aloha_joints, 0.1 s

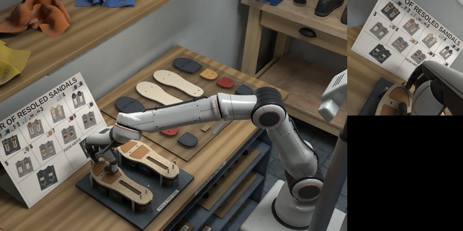R joints -38 23 83 -48 60 45, 648 371 891, -1 1 -100, 99 -12 -1, 24, tips 24 35 155, 24 97 156, 9 63 93, -14 59 82, -31 58 75. Torso joints 326. Base. Camera -232 1146 2130, 45 -61 -66, -79 -61 2
[-0.671, 0.400, 1.444, -0.843, 1.043, 0.783, 0.18, 0.024, 0.035, 0.155, 0.024, 0.097, 0.156, 0.009, 0.063, 0.093, -0.014, 0.059, 0.082, -0.031, 0.058, 0.075, 0.326, 0.000, 0.000, 0.000]

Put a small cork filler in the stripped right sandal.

[-0.672, 0.399, 1.442, -0.842, 1.047, 0.779, 0.18, 0.024, 0.035, 0.155, 0.023, 0.098, 0.157, 0.009, 0.063, 0.093, -0.014, 0.059, 0.083, -0.031, 0.058, 0.075, 0.326, 0.000, 0.000, 0.000]
